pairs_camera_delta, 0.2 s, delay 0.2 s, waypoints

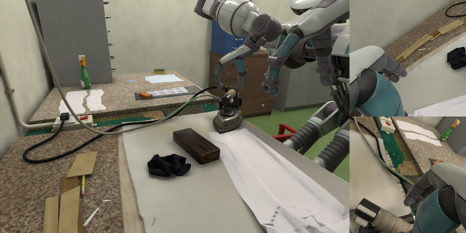R 227 -129 952, 2 92 38, -90 -15 41, 52, tips 22 23 153, 30 94 155, 6 96 154. L 253 -71 464, 2 93 37, 96 -12 27, 119, tips 21 13 152, 30 -130 154, 6 -130 154. Camera 402, -2 -93 -37

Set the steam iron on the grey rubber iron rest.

R: position x=+0 y=+40 z=+16 rotation rx=-0.1 ry=+0.0 rz=+0.0 grip=-1 thumb thumb_x=-1 thumb_y=-1 thumb_z=+0 index index_x=+0 index_y=+0 index_z=+0 middle middle_x=+0 middle_y=-2 middle_z=+0 | L: position x=+1 y=+0 z=+0
